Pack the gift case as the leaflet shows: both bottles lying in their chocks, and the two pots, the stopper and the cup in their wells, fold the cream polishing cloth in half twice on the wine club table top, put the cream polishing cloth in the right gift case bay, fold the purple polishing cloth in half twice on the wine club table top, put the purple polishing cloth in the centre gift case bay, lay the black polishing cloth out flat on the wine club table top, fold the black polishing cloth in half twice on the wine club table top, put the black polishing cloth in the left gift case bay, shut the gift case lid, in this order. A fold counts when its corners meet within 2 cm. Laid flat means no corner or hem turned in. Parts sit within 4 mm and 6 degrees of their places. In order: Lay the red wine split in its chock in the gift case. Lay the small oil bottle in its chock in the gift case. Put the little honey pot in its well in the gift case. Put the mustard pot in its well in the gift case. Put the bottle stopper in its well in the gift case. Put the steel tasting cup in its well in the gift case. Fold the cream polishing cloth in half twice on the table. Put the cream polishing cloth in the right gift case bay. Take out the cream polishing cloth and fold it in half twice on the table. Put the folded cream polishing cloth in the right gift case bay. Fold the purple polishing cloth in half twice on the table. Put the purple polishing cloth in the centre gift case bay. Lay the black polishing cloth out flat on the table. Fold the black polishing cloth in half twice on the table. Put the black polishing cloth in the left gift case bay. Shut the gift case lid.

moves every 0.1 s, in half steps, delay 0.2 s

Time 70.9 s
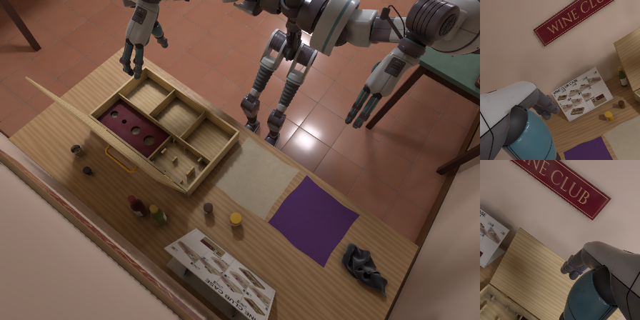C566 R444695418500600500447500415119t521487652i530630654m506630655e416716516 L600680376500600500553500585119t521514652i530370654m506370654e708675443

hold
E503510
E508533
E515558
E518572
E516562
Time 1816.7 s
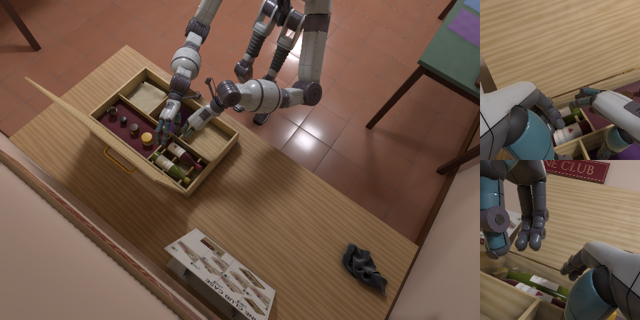C566 R444827418498576435458440432118t521489653i529627654m506627655e465827583 L469807420467594508559514580045t522474654i530409654m506409655e602805473

R501502492
R503502490
R503502490t501500500
R503502490
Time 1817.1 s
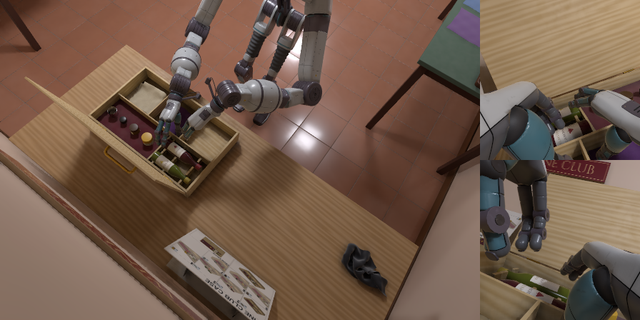C566 R444827417498576435458440432119t521487652i529627654m506627655e465826582 L469807420467594508559514580045t522474654i530409654m506409655e602805473

R503502490
R504502492t501501500
hold
R500500497
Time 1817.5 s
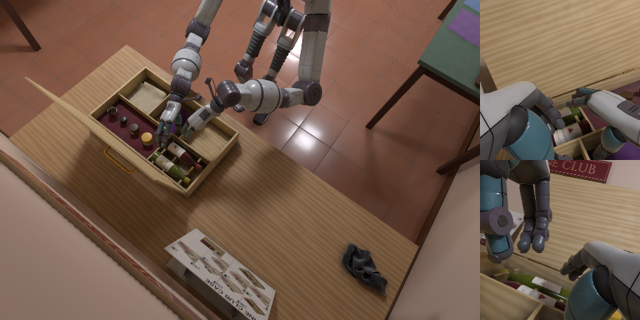C566 R445827415498576435458440432119t521488652i529627654m506627655e465826581 L469807420467594508559514580045t522474654i530409654m506409655e602805473

hold
R499502498t500501500
Rt500502500
hold
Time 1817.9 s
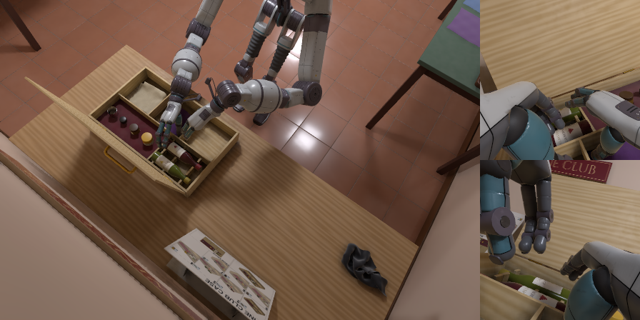C566 R445827415498576435458440432118t522489652i529627654m506627655e466826580 L469807420467594508559514580045t522474654i530409654m506409655e602805473

Rt500504500
Rt500504501
hold
R500498500t499498501
R500492500t499496500
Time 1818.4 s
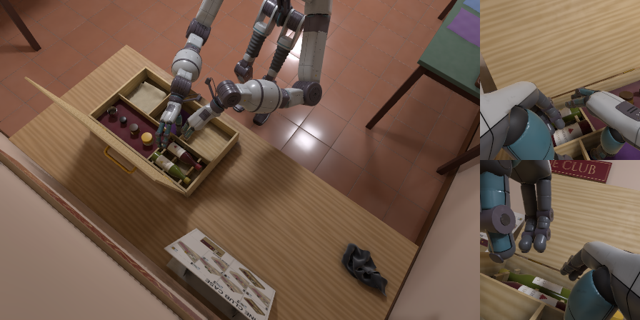C566 R445827415498576435458440432114t522493653i529627654m506627655e466826580 L469807420467594508559514580045t522474654i530409654m506409655e602805473

R499484498
R499478498
R497476502
R495480513500502503500
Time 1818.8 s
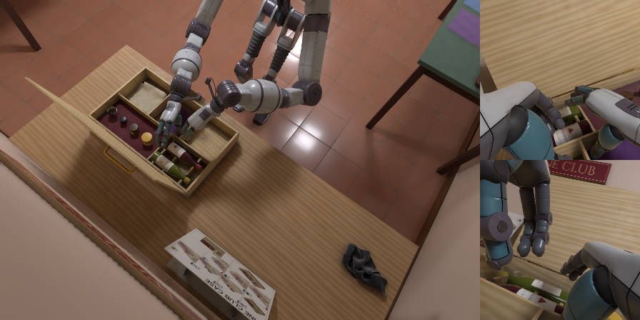C566 R445825415497575434458440432117t521490653i529627654m506627655e466826580 L469807420467594508559514580045t522474654i530409654m506409655e602805473

R493484522499504506500i500499500m500499500
R494488526499504506500
R494486526499504506500t500501500
R493488525500506507500
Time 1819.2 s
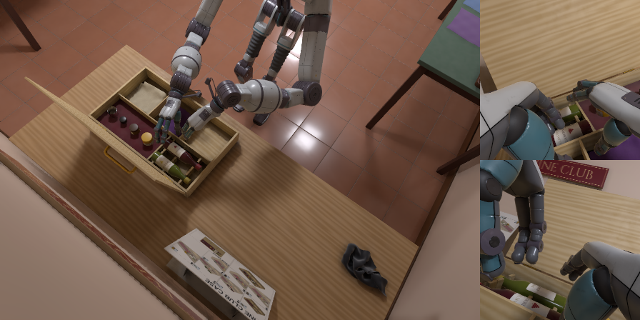C566 R444821418495575434459438433117t521489653i529626655m506627655e466826581 L469807420467594508559514580045t522474654i530409654m506409655e602805473

R495492521500504507500
R496494515499502506500e492502516
R497496510500502503500e485496513
R499498506
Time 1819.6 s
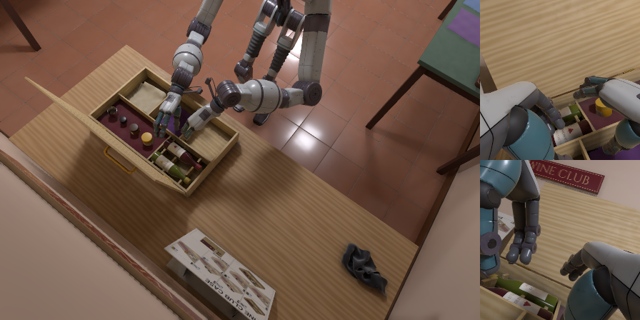C566 R442819423489575434460436434115t521491653i529626654m506626655e467829585 L469807420467594508559514580045t522474654i530409654m506409655e602805473

hold
hold
hold
hold
hold
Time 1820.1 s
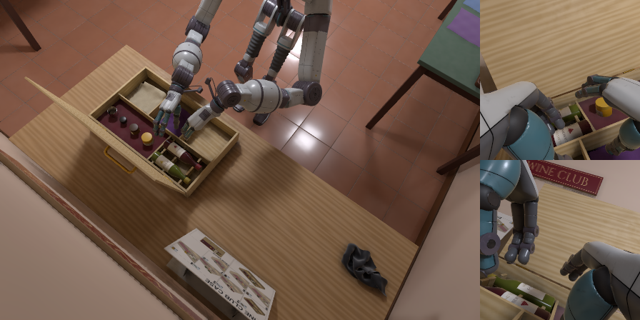C566 R442818424488574434460436435115t521490653i529626654m506626655e465828587 L469807420467594508559514580045t522474654i530409654m506409655e602805473

hold
R496492505505500497500t500503500i500497500m500498500
R492484510511502492500t500505501i500497501m500499500
R489474515518502487500t500517503i500490502m500495500
R489472520523502484500t500503500i500498500m500498500
R488470525525502483500t500503499i500496499m500495500
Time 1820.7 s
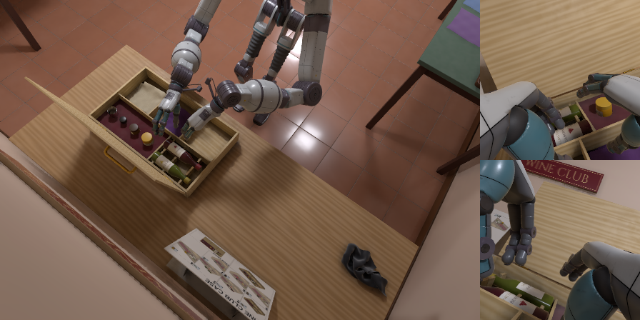C566 R441817425490577437458439433111t521493653i529623655m506625655e463827586 L469807420467594508559514580045t522474654i530409654m506409655e602805473

R486472529523504484500t500501499i500497499m500494500
R485476538521504488500t500507499i500492499m500490500
R484478543520504491500t500510500i500490500m500489500
R483482546519502492500t500510500i500489500m500489500
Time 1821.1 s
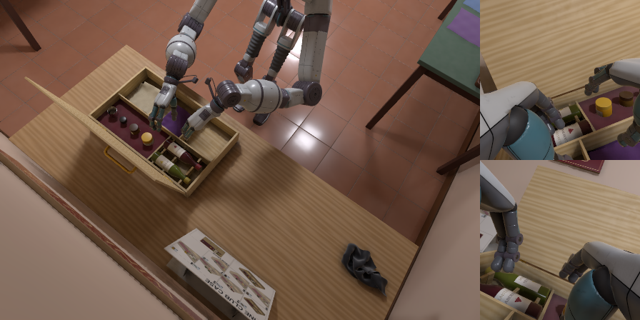C566 R439812430498586450450456426098t521500653i529617655m506620655e455821584 L469807420467594508559514580045t522474654i530409654m506409655e602805473

R482480544519502492500t500503500i500490500m500489500
R481484545519504492500t500504500i501496500m500490500e467480506
R481482545519504492500t500504500i501496500m500495500
R481484545519504492500t500507500i500495500m500495500
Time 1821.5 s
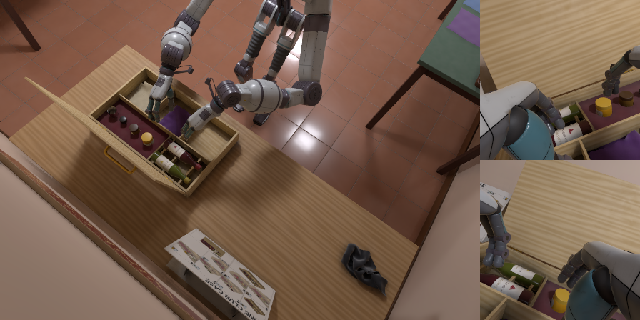C566 R436808440503592461446469422075t521510654i529605655m506606655e450818585 L469807420467594508559514580045t522474654i530409654m506409655e602805473

R483480542517504493500t500509500i500495500m500495500
R487486534514504492500t500509500i500495500m500495500
R492492523511502495500t500503500i500495500m500495500
R495496511t500503500i500495500
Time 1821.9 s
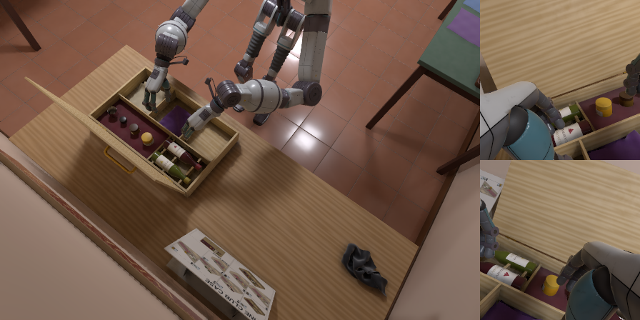C566 R432805450507596472442481421062t522516653i530599655m506599655e445814586 L469807420467594508559514580045t522474654i530409654m506409655e602805473

R498498504t500505499i500495499m500497499
Rt501515498i500491499m500495499
Rt500501500i500499500m500499500
Ri500502500
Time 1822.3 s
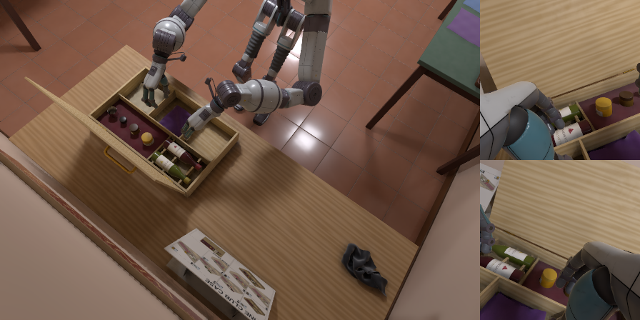C566 R431804453509597477441486421051t522522653i530593655m506594655e443813586 L469807420467594508559514580045t522474654i530409654m506409655e602805473

B500501500
Ri500502500 B500503500
B500506500
Rt500499500 B500508500
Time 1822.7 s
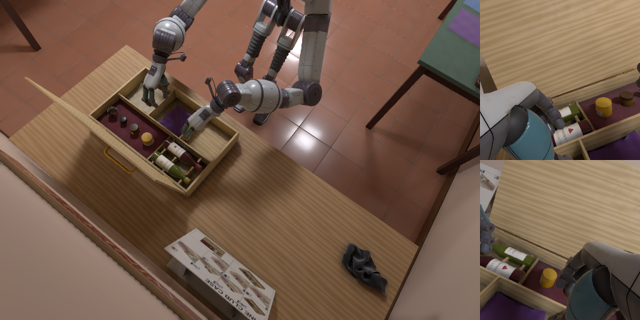C566 R431804453509597477441486420048t522524653i530592654m506593655e443813586 L469807420467594508559514580045t522474654i530409654m506409655e602805473

B500510500
B500512500
B500515500
B500517500
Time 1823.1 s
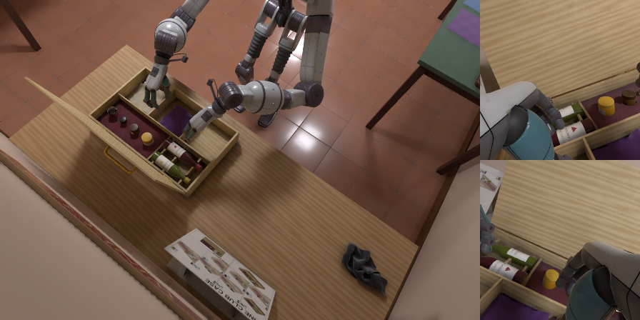C566 R434804451509597477441486420049t521523653i530593654m506593655e446813584 L471807418467594508559514580045t522474654i530409654m506409655e604805471

B500519500
B500521500
B500523500
B500525500
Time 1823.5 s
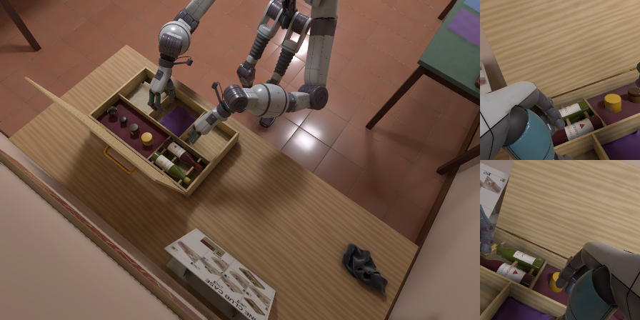C566 R439804447509597477441486420050t521523653i530593654m506593655e451813581 L477807414467594508559514580045t522474654i530409654m506409655e610805467

B500527500
B500529500
B500531500
B500533500
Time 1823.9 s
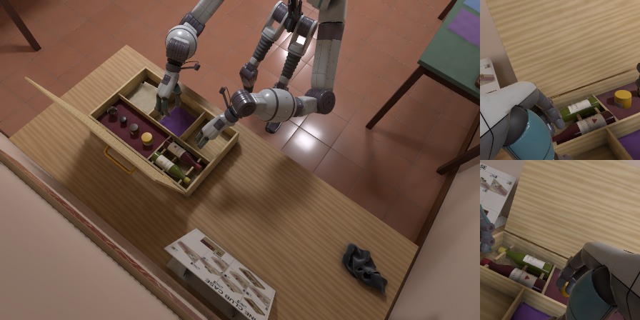C566 R447804442509597477441486420050t521523653i530593654m506593655e459813575 L485807408467594508559514580045t522474654i530409654m506409655e618805462

B500534500
B500535500
B500536500
B500537499
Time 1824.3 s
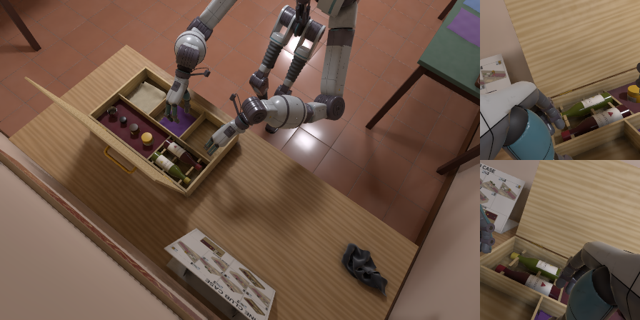C566 R458804434509597477441486420050t521523653i530593654m506593655e470813567 L496807401467594508559514580045t522474654i530409654m506409655e629805454

B500539499
B500540500
B500541500
B500541500
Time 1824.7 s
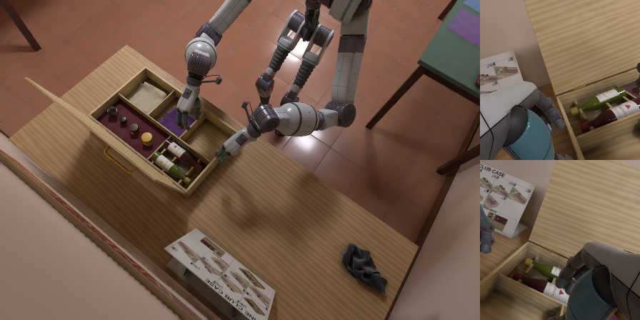C566 R470804425509597477441486421050t521523653i530593654m506593655e483813558 L508807392467594508559514579045t522474654i530409654m506409655e641805445

B500542500
B500542500
B500543500
B500543500
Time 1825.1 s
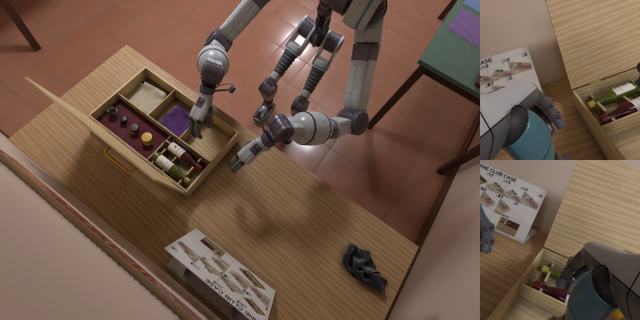C566 R484804415509597477441486421050t521523653i530593654m506593655e496813549 L522807382467594508559514579045t522474654i530409654m506409655e655805435

B500543500
B500543500
B500543500
B500542500
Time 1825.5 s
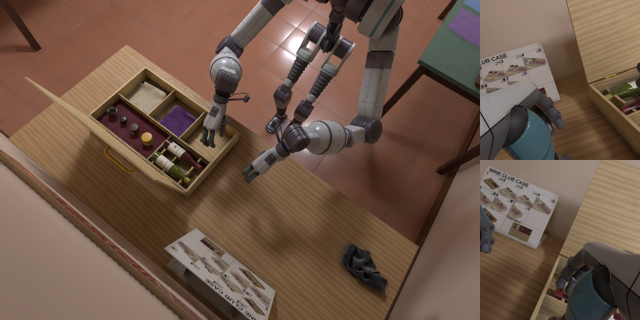C566 R499804405509597477441486421050t521523653i530593654m506593655e511813538 L536807372467594508559514579045t522474654i530409654m506409655e670805425

B500542500
B500541500
B500541499
B500540499
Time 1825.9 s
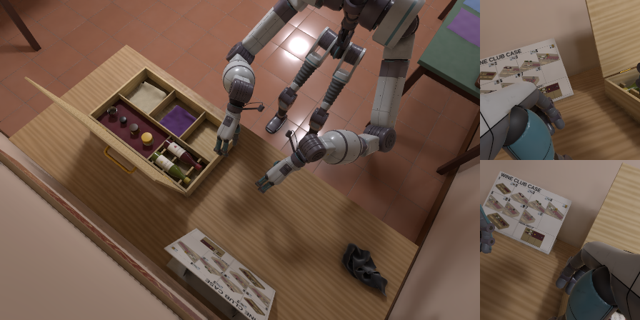C566 R513804395509597477441486421050t521523653i530593654m506593655e525813528 L550807362467594508559514579045t522474654i530409654m506409655e684805415

B500539500
B500538500
B500537500
B499535500
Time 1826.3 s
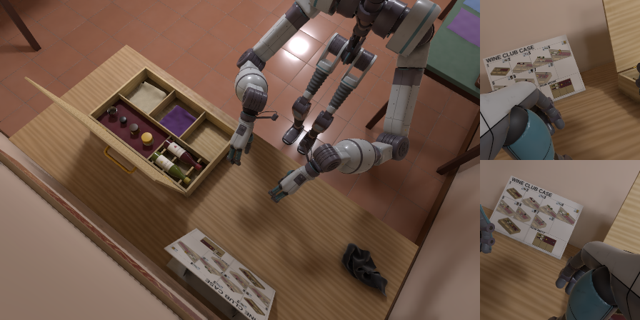C566 R526804386509597477441486421050t521523653i530593654m506593655e538813519 L564807352467594508559514579045t522474654i530409654m506409655e697805405

B499534500
B500532500
B500531500
B500529500
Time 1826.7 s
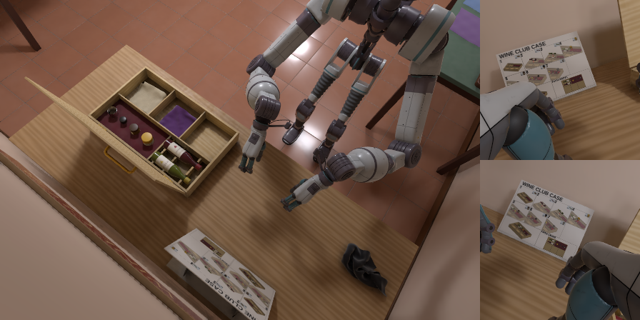C566 R539804377509597477441486421050t521523653i530593654m506593655e551813510 L576807344467594508559513579045t522474654i530409654m506409655e709805397

B500528500
B500526500
B500524500
B500521500
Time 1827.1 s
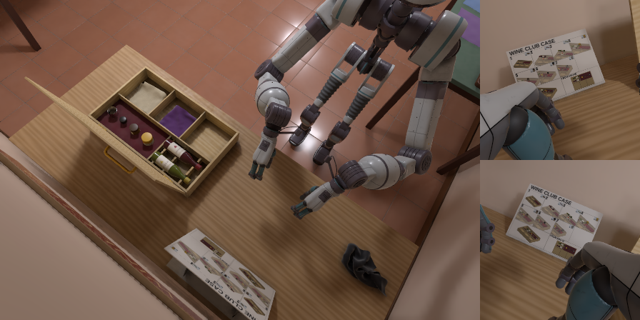C566 R548804370509597477441486421050t521523653i530593654m506593655e561813503 L586807337467594508559514579045t522474654i530409654m506409655e719805390

B500519500
B500517500
B500516500
B500513500
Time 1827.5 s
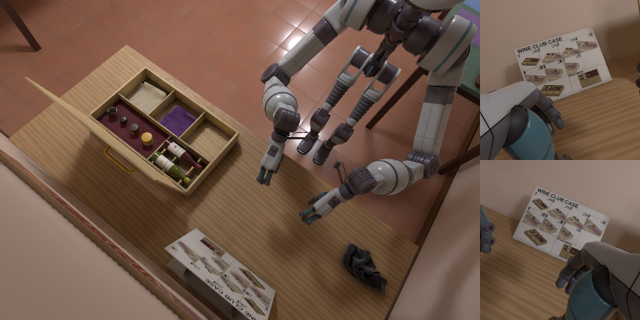C566 R556804365509597477441486421050t521523653i530593654m506593655e568813498 L593807332467594508559514579045t522474654i530409654m506409655e727805385

B500511500
B500508500
B500506500
B500504500
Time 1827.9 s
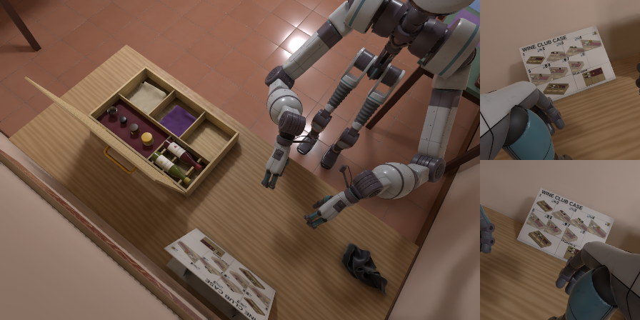C566 R561804361508597477441486421050t521523653i530593654m506593655e573813495 L598807328467594508559514579045t522474654i530409654m506409655e731805381

hold
hold
hold
R500500500 L500500500
